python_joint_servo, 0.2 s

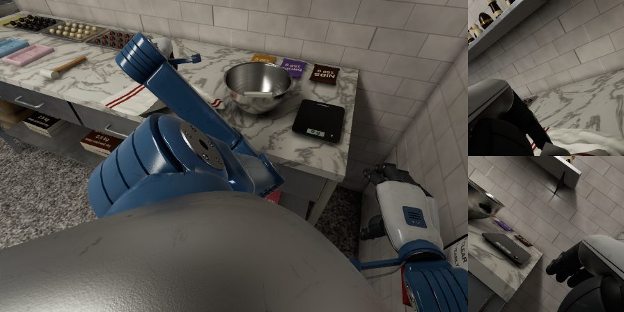R joints 30 14 -62 126 9 -56 26, 525 244 58, 33 46 -82, 47 67 57, 136, tips 21 -15 175, 30 149 177, 6 149 178, -18 150 173, -40 147 146. L joints 36 20 89 142 -6 -104 -30, 178 815 184, 20 37 -91, -12 -91 -40, 0, tips 22 -57 176, 23 -76 177, 9 -64 91, -14 -60 81, -31 -59 74. Torso joints 380. Camera 86 77 592, 26 62 -74, 92 -38 0
right.servo_j([0.520, 0.248, -1.078, 2.194, 0.161, -0.979, 0.458])
right.gripper.move(0.136)
right.move_thumb(0.021, -0.015, 0.175)
right.move_index(0.030, 0.149, 0.177)
right.move_middle(0.006, 0.149, 0.178)
right.move_ring(-0.018, 0.150, 0.173)
right.move_little(-0.040, 0.147, 0.146)
left.servo_j([0.621, 0.342, 1.562, 2.483, -0.098, -1.809, -0.518])
left.gripper.move(0.000)
left.move_thumb(0.022, -0.057, 0.176)
left.move_index(0.023, -0.076, 0.177)
left.move_middle(0.009, -0.064, 0.091)
left.move_ring(-0.014, -0.060, 0.081)
left.move_little(-0.031, -0.059, 0.074)
torso.move(0.380)

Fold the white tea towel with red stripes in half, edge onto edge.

right.move_index(0.030, 0.148, 0.177)
left.servo_j([0.628, 0.375, 1.482, 2.449, -0.273, -1.718, -0.432])
left.move_thumb(0.023, -0.070, 0.172)
left.move_index(0.025, -0.065, 0.172)
left.move_middle(0.009, -0.064, 0.089)
left.move_ring(-0.014, -0.061, 0.080)
left.move_little(-0.031, -0.059, 0.073)
